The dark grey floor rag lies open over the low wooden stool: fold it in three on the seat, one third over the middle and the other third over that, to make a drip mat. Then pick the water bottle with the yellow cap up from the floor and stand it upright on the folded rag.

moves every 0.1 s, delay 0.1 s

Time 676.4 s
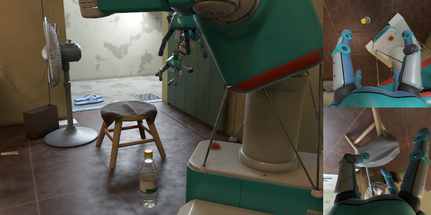C516 R506573618451585482427449454049t500465624i591500613m500527625r412500615e575470617 L517526492500600500533500594126t500573623i573500623m500427623r427500623e460485451

Rt500469499i484500509m500537498r513500507
Rt500480497m500527495r508500503
Rt500489497
Rt500494498
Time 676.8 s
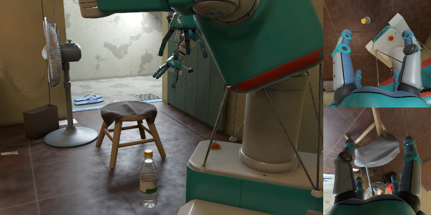C516 R506573618451585482427449454120t500432625i575500623m500565626r428500625e575470617 L517526492500600500533500594126t500573623i573500623m500427623r427500623e460485451

Ri499500500r497500498
Rt500498499r496500497
R500498501t500501500r496500497
R500497502r496500497
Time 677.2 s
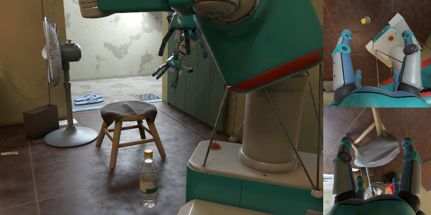C516 R506573618451585482427449454126t500426623i572500623m500572623r431500626e575470617 L517526492500600500533500594126t500573623i573500623m500427623r427500623e460485451

R501495503501499501500r496500497
R502492505r496500497
R502491507501499500500r496500497
R502490509502499500500r496500497
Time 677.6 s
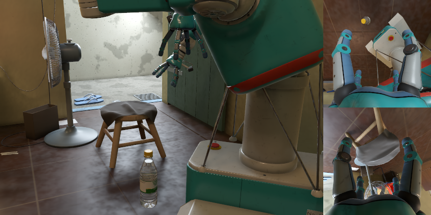C516 R506571620451585483428449453126t500427623i572500623m500572623r431500626e576469617 L517526492500600500533500594126t500573623i573500623m500427623r427500623e460485451

R502489510502499501500r496500497
R504488511502499501500r496500497
R505487513502498500500r496500497
R506486514502498500500r496500497
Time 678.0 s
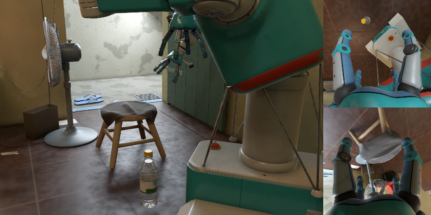C516 R507567624450585484429450450126t500428623i572500623m500572623r431500626e580468617 L517526492500600500533500594126t500573623i573500623m500427623r427500623e460485451

R507487514502499500500r496500497
R508488513502499500500r496500497
R509489513502499500500r496500497
R509490513502499499500r496500497
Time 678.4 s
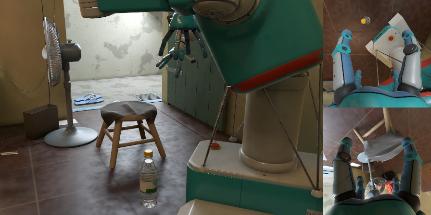C516 R510562630451586486431451447126t500428623i572500623m500572623r431500626e585467617 L517526492500600500533500594126t500573623i573500623m500427623r427500623e460485451

R510491512501499499500r496500497e512502502
R511494511500499499500r495500497e514506502
R510497509500499499500r495500497e513511503
R509499507500498498500r495500497e513512502
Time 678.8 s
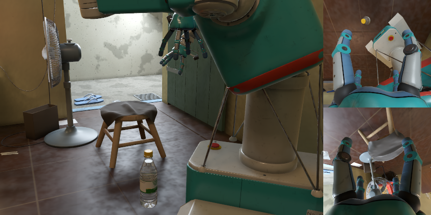C516 R515560636453587486431453445126t500428623i572500623m500572623r431500626e590468617 L517526492500600500533500594126t500573623i573500623m500427623r427500623e460486451

R509502504499498497500r496500497e510514502
R508505502499498497500r496500497e508516502
R506507501499498497500r496500497e507518502
R503510498498498497500r496500497e505520502
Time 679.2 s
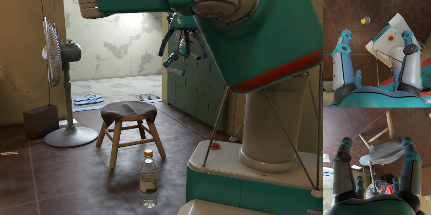C516 R517561637456588483431455444126t500428623i572500623m500572623r431500626e595474618 L517526492500600500533500594126t500573623i573500623m500427623r427500623e460485451

R501512495498497496500r496500497e500522503
R498513492498496496500r495500497e498523503
R495514490498495496500r495500497
R492515488498495495500r495500497
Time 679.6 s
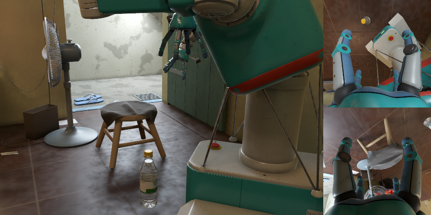C516 R518568634463590478431457441126t500428623i572500623m500572623r431500626e596484619 L517526492500600500533500594126t500573623i573500623m500427623r427500623e460486452

R488514486499494495500r496500497
R486513485500493495500r496500497
R483512485500493494500r496500497e479521501
R481510484501493494500r496500497e478517500
